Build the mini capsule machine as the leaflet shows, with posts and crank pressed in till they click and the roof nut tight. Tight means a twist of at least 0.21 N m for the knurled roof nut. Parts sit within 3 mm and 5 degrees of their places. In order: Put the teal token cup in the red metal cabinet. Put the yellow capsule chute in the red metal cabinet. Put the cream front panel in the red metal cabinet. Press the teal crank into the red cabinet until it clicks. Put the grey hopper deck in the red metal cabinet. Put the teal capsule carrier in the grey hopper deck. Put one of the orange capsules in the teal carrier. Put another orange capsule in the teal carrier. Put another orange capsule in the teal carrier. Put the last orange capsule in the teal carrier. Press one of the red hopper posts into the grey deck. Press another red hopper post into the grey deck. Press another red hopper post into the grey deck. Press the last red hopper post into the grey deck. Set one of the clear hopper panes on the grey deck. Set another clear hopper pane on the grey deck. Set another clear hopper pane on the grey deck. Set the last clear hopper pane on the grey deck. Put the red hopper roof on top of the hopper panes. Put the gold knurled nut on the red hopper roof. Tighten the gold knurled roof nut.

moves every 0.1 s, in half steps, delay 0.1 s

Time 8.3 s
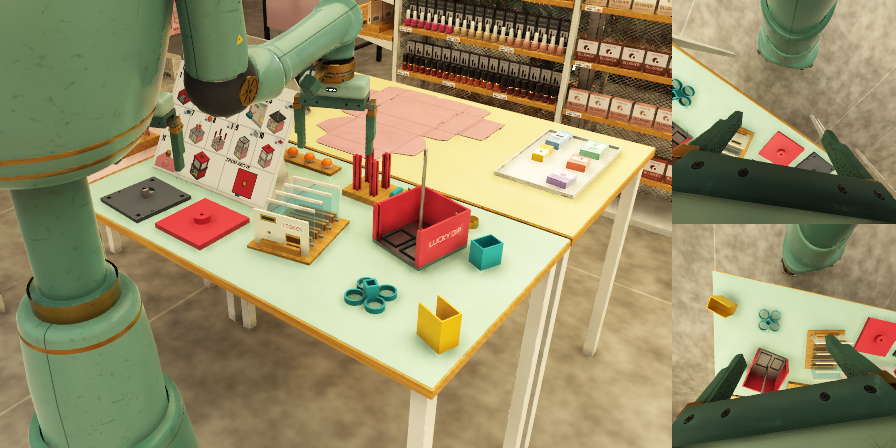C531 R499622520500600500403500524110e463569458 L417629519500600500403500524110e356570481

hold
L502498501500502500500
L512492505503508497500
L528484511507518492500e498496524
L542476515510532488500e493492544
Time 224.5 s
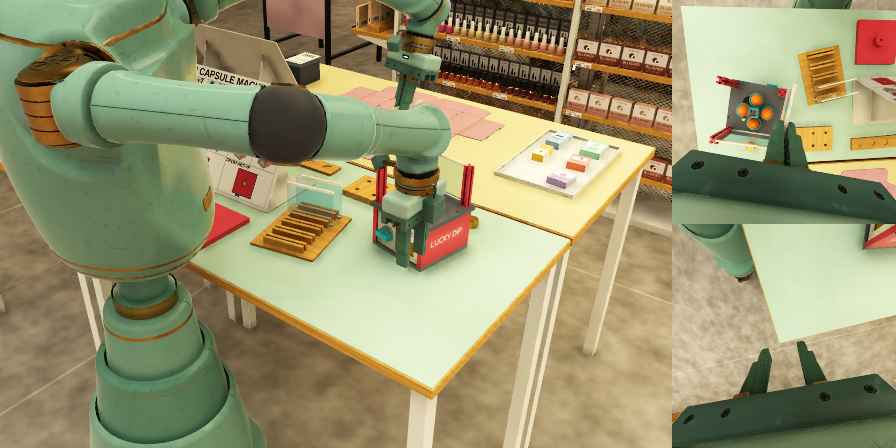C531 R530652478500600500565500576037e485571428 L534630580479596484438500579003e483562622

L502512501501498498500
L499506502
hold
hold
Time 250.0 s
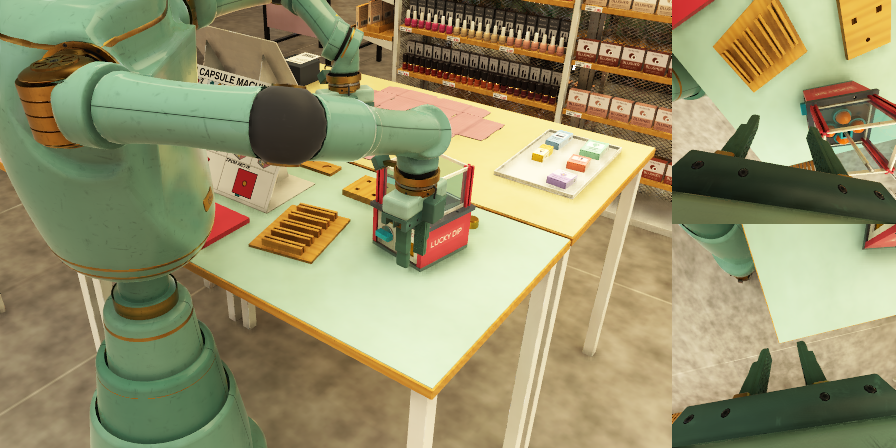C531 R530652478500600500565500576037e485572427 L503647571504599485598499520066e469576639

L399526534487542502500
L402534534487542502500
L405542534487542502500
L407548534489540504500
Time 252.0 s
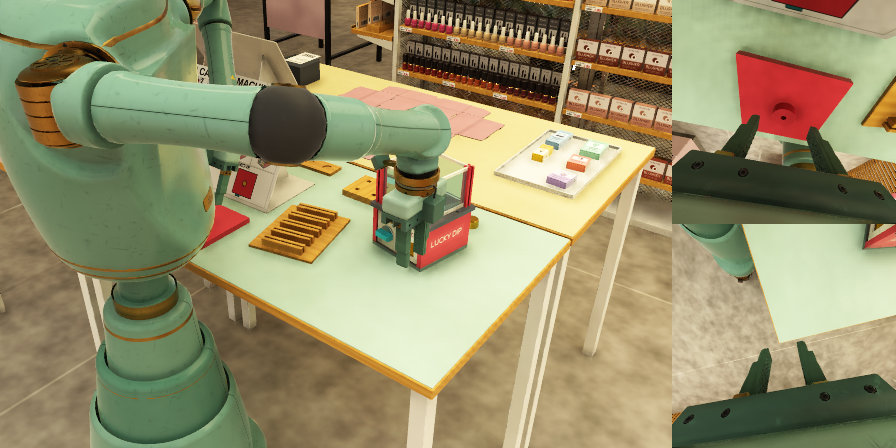C531 R530652478500600500565500576037e485572428 L424689596474592469578500437066e426582656

hold
L495512496
L492526491
L489534485
L487538484
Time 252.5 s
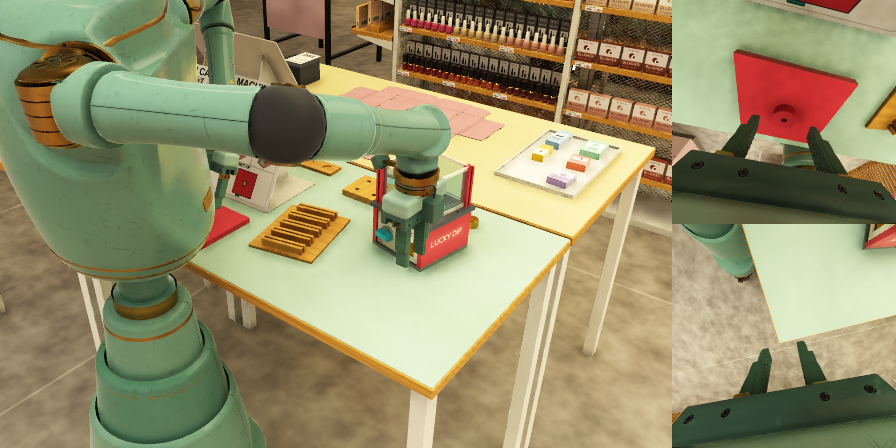C531 R530652478500600500565500576037e485572428 L423692595474592469578501437066e429585656

L489534485
L492524491
L495512496
hold
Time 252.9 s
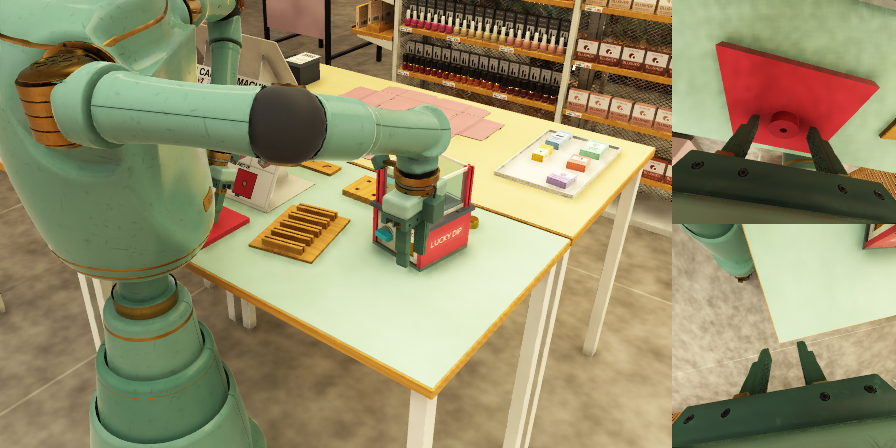C531 R530652478500600500565500576037e485572428 L421700592474592469578501437066e435592653

hold
L500500500500500500460
L500500500500500500460
L500500500500500500460
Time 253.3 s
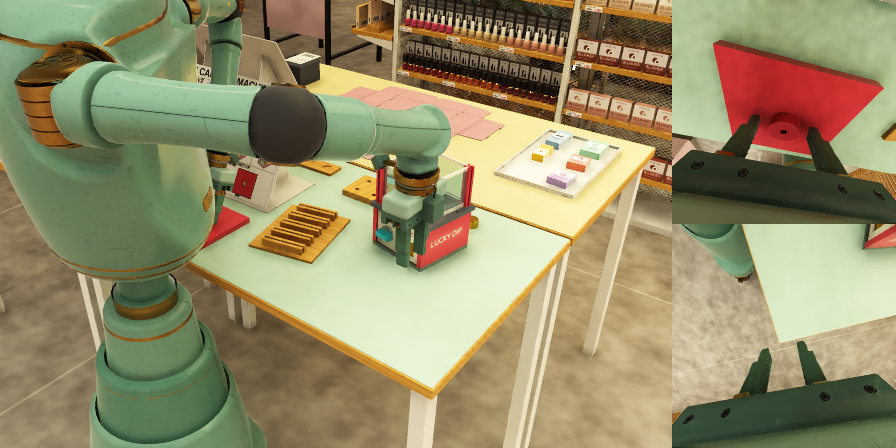C531 R530652478500600500565500576037e485572428 L421700592474592469578501437062e435592653

L500500500500500500461
L500498500
L498488499
L498478499
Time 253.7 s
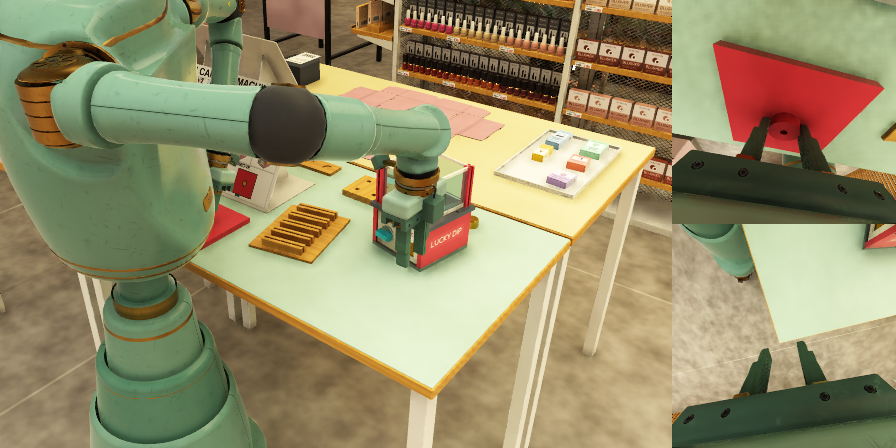C531 R530652478500600500565500576037e485572428 L421700592474592469577501437039e435592653

L498474499
L500474500
L500484500
L498494499
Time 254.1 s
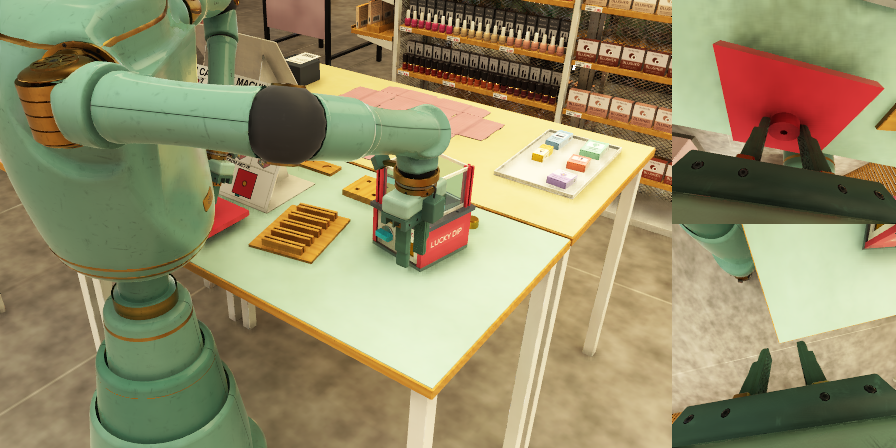C531 R530652478500600500565500576037e485572428 L421695592474592469578501437039e432589655

hold
hold
L508488499
L523476498
L545456497500502500500
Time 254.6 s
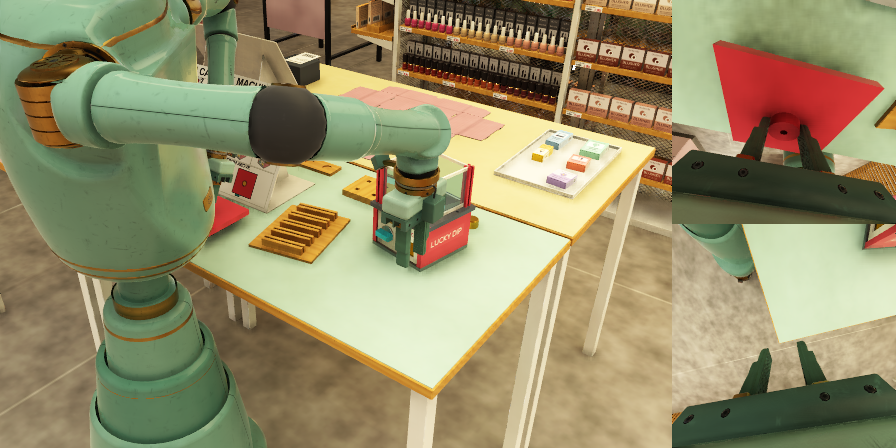C531 R530652478500600500565500576037e485572428 L422694592474592469578501437039e431588655

L562438495497504500500
L571428495
L573428492500502500500
L576426492500504500500
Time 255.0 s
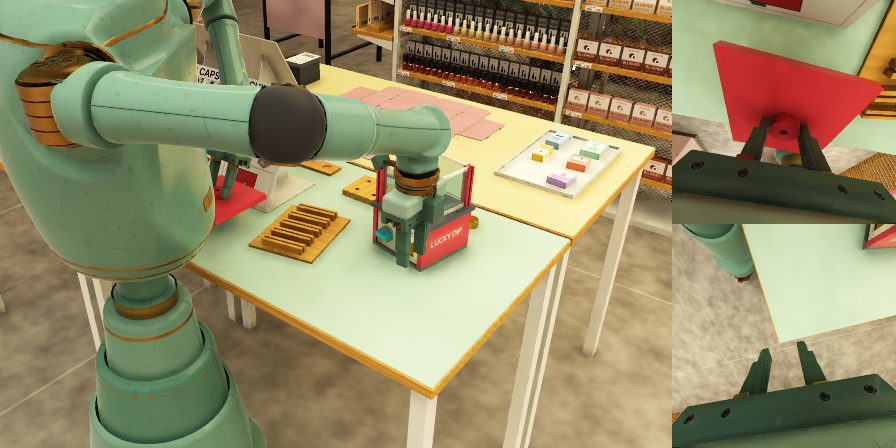C531 R530652478500600500565500576037e485572428 L434682591474591469576500436039e427581656

L577426493500504500500
L578426496500504500500
L578428496500504500500
L577426493
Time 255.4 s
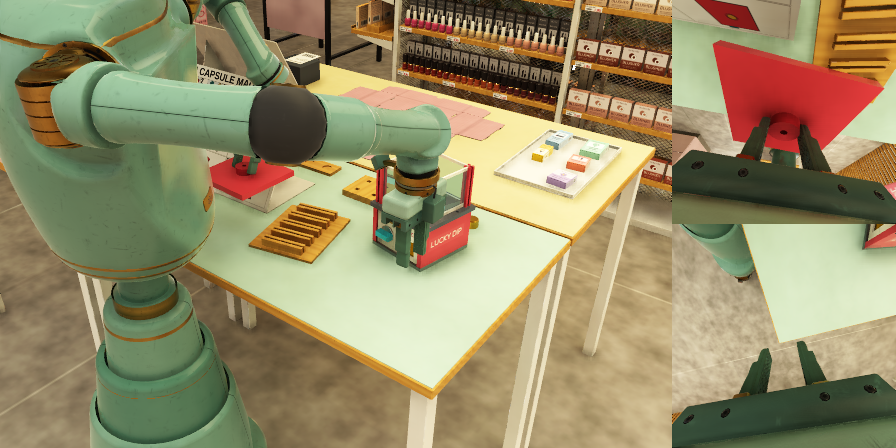C531 R530652478500600500565500576037e485572428 L451665590473591470574500433039e427579656

L579424491500502500500
L580426493500504500500
L579426491
L573430492500504500500
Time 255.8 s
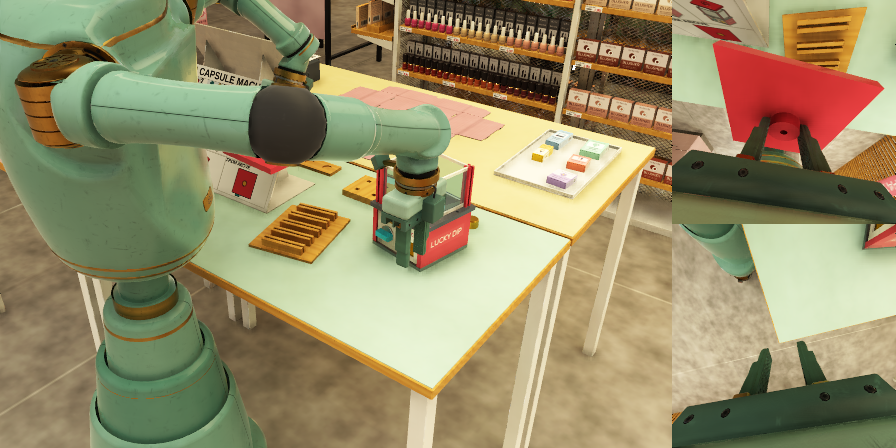C531 R530652478500600500565500576037e485572428 L467649589472591471573500431039e434579655

L563438494
L547452498
L528470498
L513486498
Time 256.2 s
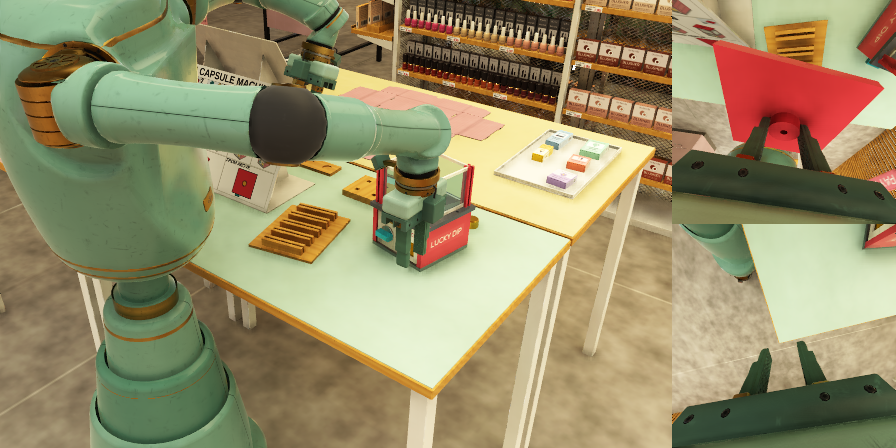C531 R530652478500600500565500576037e485571428 L481636588471591471572500430039e444579653

hold
L500498500
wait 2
B501499500
B504497500
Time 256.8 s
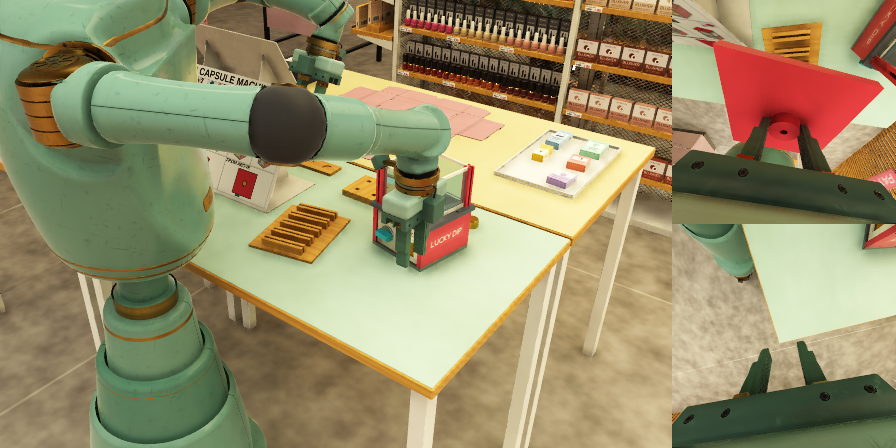C531 R530652478500600500565500576037e485572428 L483635587472591471572500430039e445578652

L500498500500502500500 B508495500
B511493500
B513491500
B515489500
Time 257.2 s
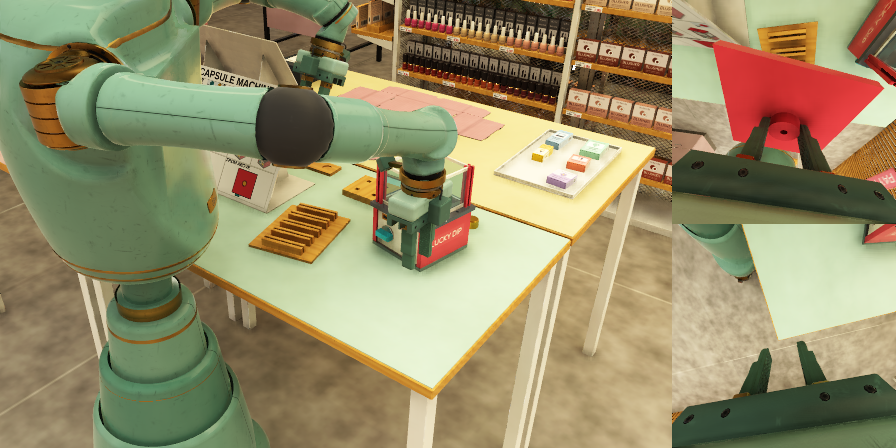C531 R533652476500600500565500576037e488572425 L486635586471591471571500430039e448578650

B518487500
B521485500
B523484500
B524483500
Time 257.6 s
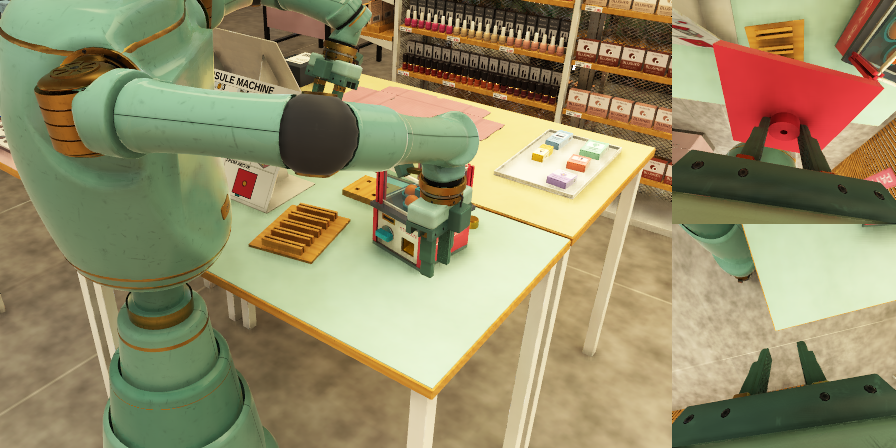C531 R540652470500600500565500576037e495571419 L493635580471591471571500430039e456578644

B526481500
B527481500
B528480500
B529479499
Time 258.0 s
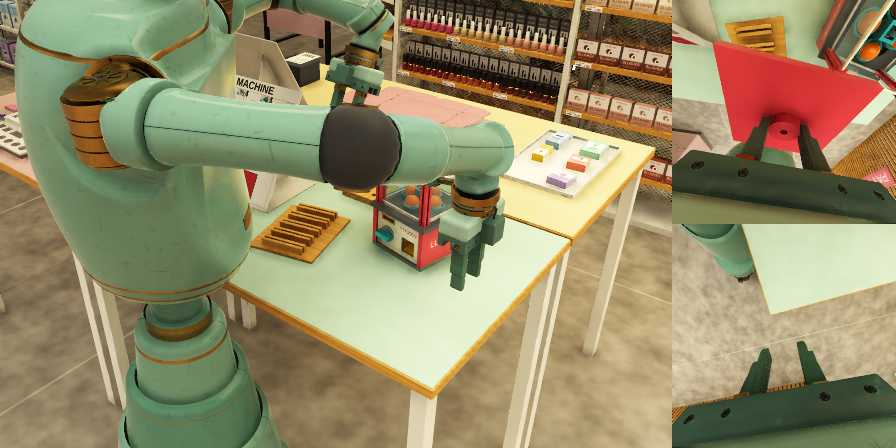C531 R551652461500600500565500576037e506572411 L503635571471591471571500430039e466578636

B529480499
B529480500
B528480500
B527481500
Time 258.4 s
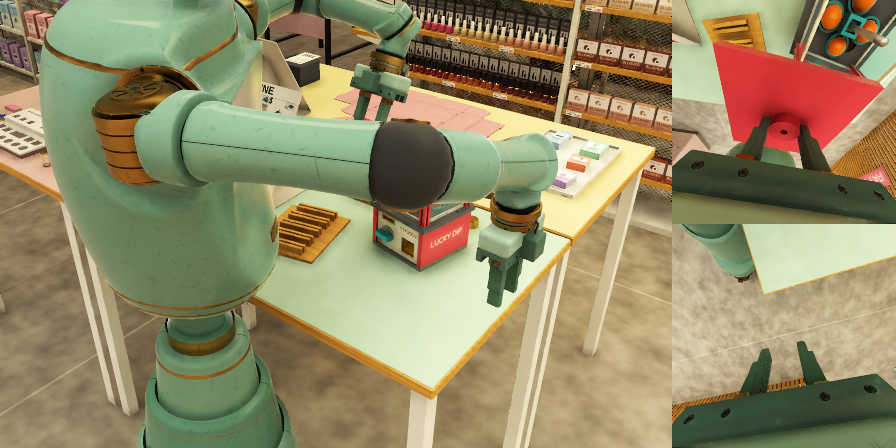C531 R563652452500600500565500576037e518572401 L516635561471591472571500429039e478578626

B527481500
B525482500
B523484500
B521485500
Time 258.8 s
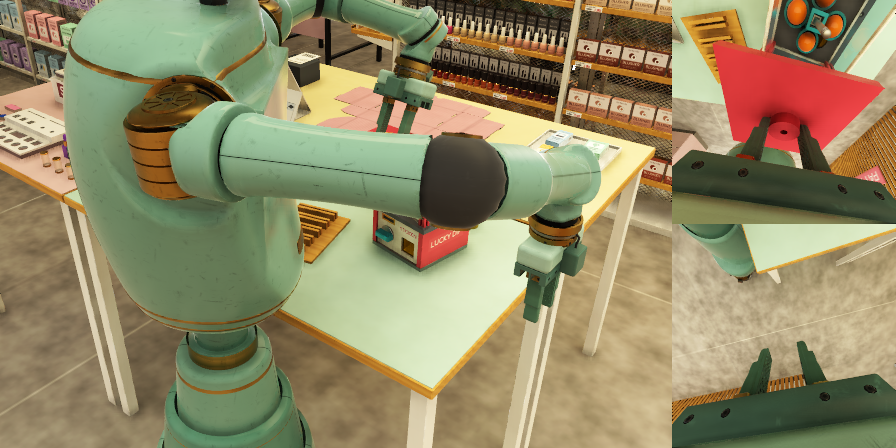C531 R574652443500600500565500576037e529572392 L527635552471591472571500429039e489578617

B519487500
B516489500
B514490500
B511492500
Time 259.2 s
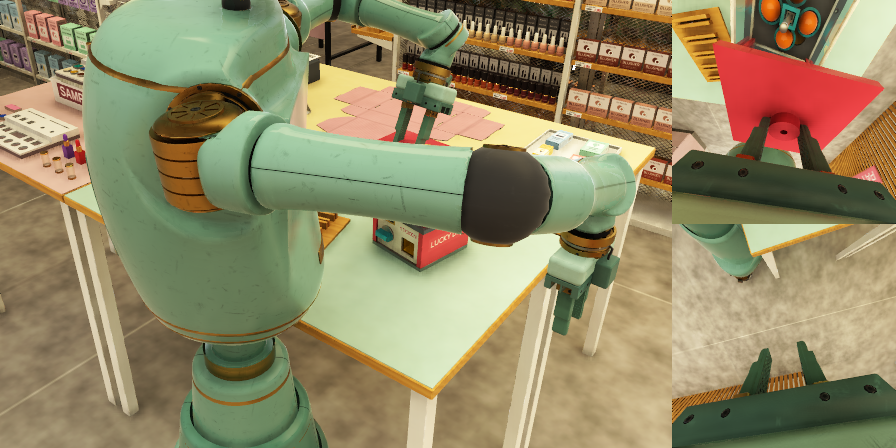C531 R582652436500600500565500576037e537572386 L535635546471591472571500429039e497578611

B507495500
B505497500
hold
hold
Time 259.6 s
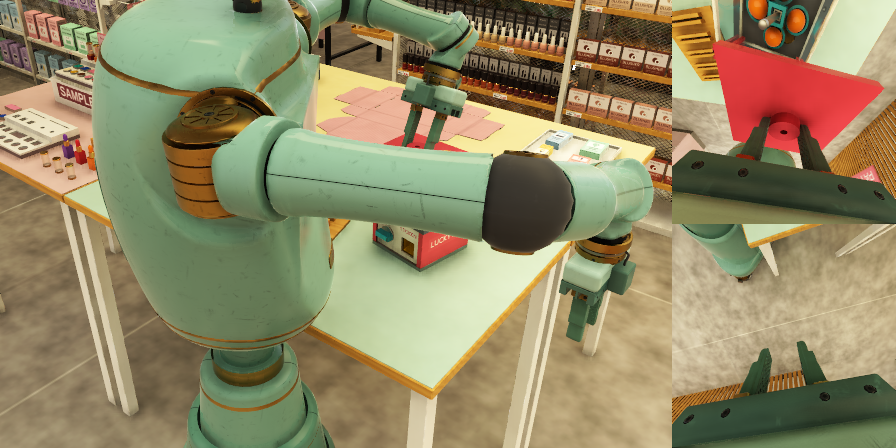C531 R585652434500600500565500576037e540572383 L538635543471591472571500429039e501578608

hold
hold
L500496506
L505496515500502500500
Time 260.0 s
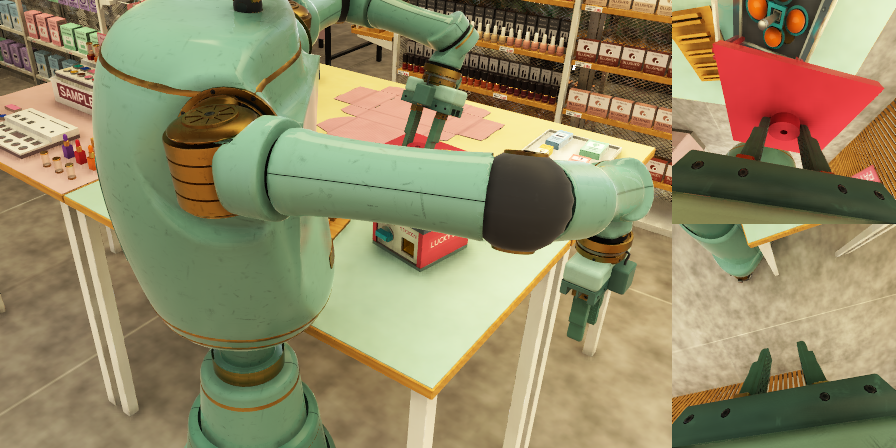C531 R585652434500600500565500576037e540572383 L538635543471591472571500429039e501578608

L511496539500504500500
L519498564500506500500
L524498579500508500500
L526502586501510498500
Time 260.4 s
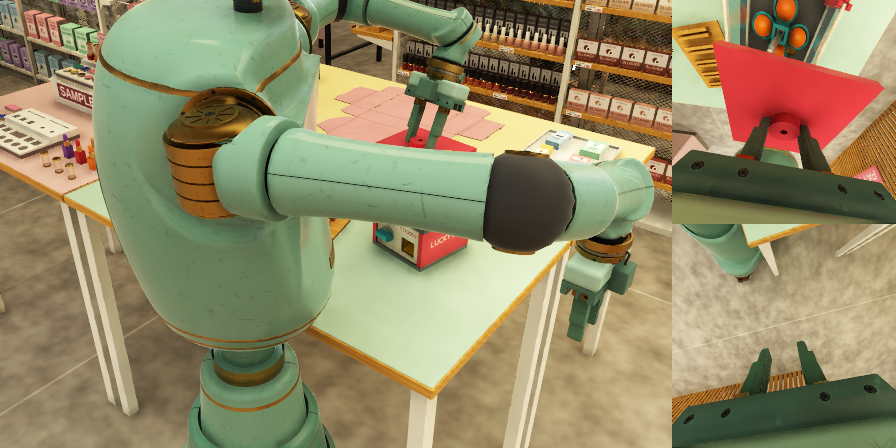C531 R585652434500600500565500576037e540572383 L541634551470591472569500427039e498578609

L521510574501508498500
L515518553500506500500
L508522531
L504518511
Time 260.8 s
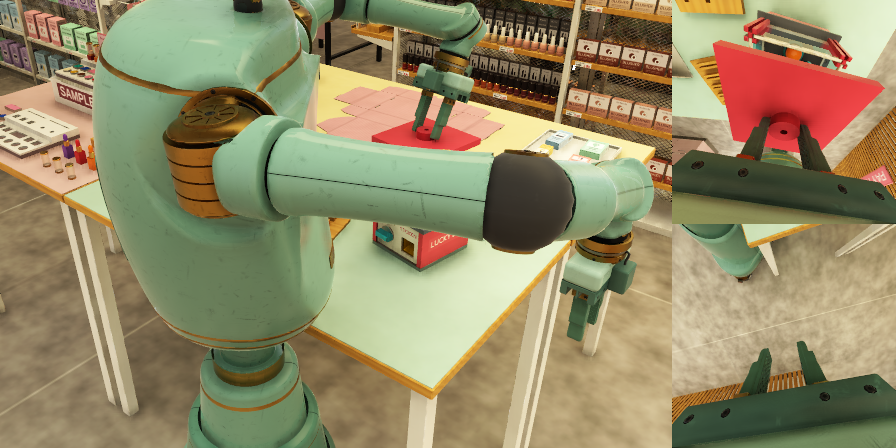C531 R585652434500600500565500576037e540572383 L545637567469591473564500423039e496578610

L500512500503500500500
L498506499
hold
hold
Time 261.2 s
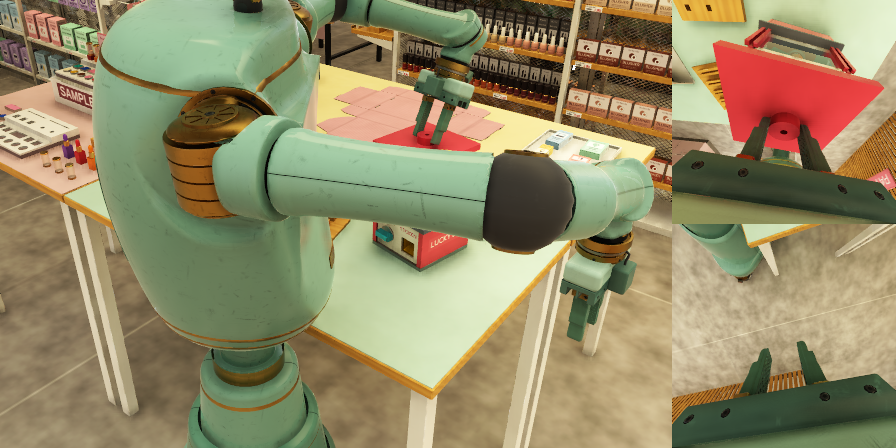C531 R585652434500600500565500576037e540572383 L546640568469592475564501423039e496579609

hold
L501504498
L501510498
L501512498
L500512497
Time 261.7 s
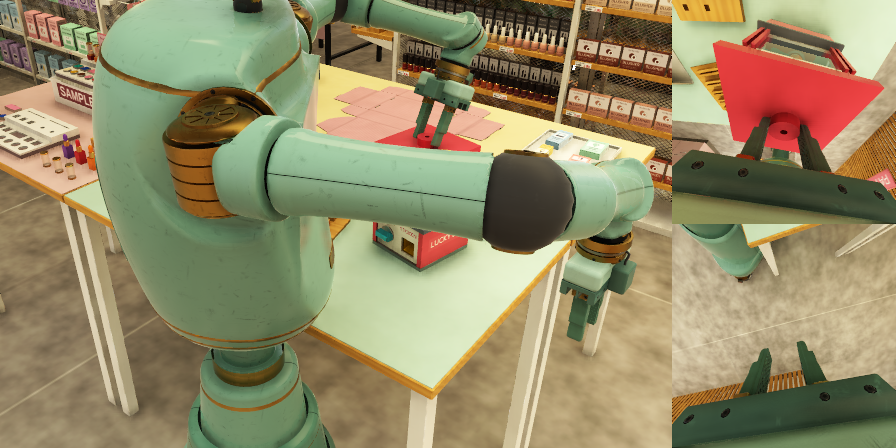C531 R585652434500600500565500576037e540572383 L546641568469592475564501423039e497579609

L498510499
L498508499
hold
hold
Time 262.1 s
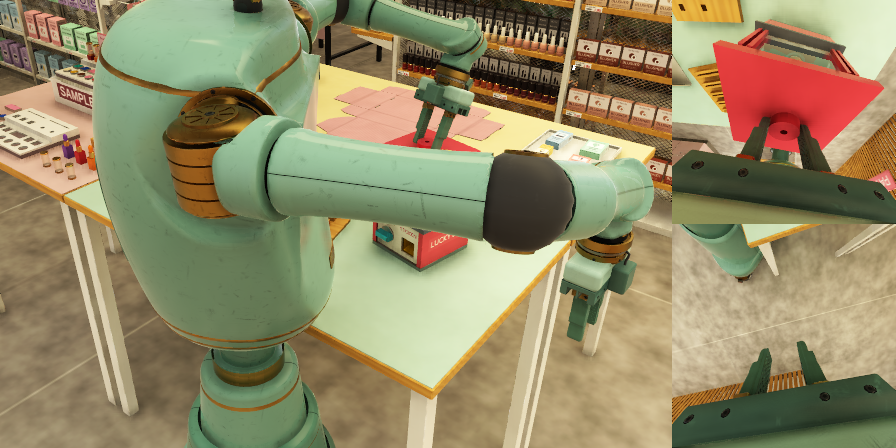C531 R585652434500600500565500576037e540572383 L546644568469592475564501423039e497580609

hold
L499504502
L499510502500502500500
L499512502
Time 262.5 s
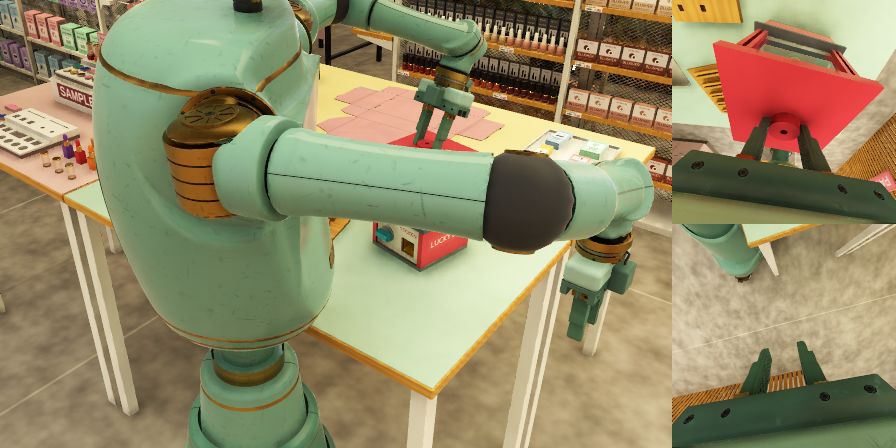C531 R585652434500600500565500576037e540572383 L546645568469592475564501423039e497580609

L500510500
L500508500
L500512500
hold
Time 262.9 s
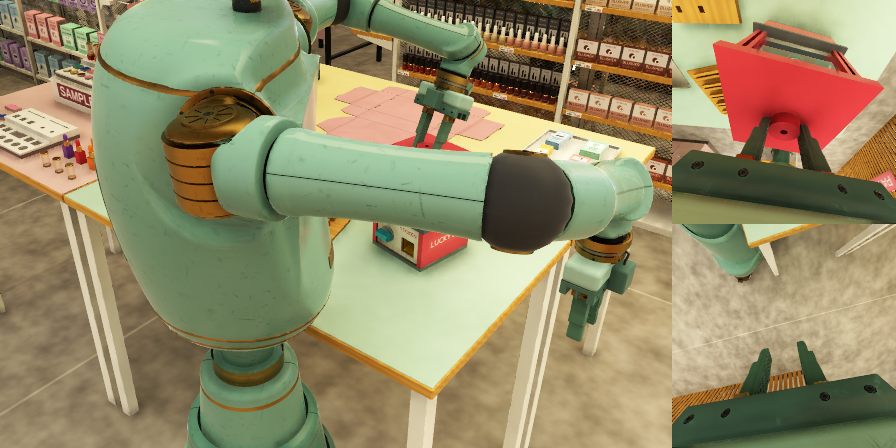C531 R585652434500600500565500576037e540571383 L546646568468591475563501423039e498580609

hold
hold
hold
L500502500
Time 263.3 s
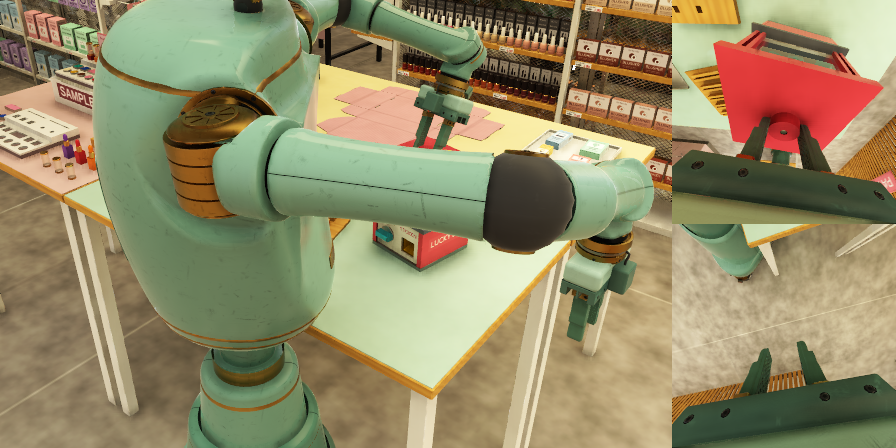C531 R585652434500600500565500576037e540572383 L546648568468592475563501423039e498581609

L500506500
L499510502500500497500
L498512499
L500510500
